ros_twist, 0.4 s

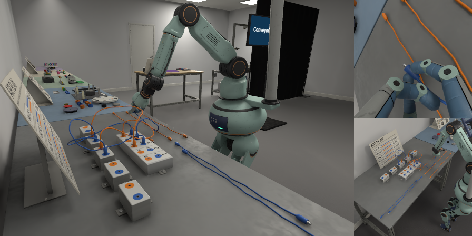R 472 -271 64, 24 -64 -73, -19 70 -68, 18, tips 0 29 102, 11 -2 142, -11 -2 142. Base. Camera 904 837 390, -53 -80 -30, -83 55 1

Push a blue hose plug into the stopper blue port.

twist: {linear: {x: 0.088, y: 0.049, z: 0.224}, angular: {x: 0.34, y: -0.36, z: -0.82}}
gripper: {position: 0.003}
thumb: {thumb_x: 0.000, thumb_y: 0.000, thumb_z: 0.000}
index: {index_x: 0.000, index_y: 0.000, index_z: 0.000}
middle: {middle_x: 0.000, middle_y: 0.000, middle_z: 0.000}
cmd_vel: {linear: {x: 0.000, y: 0.000}, angular: {z: 0.000}}
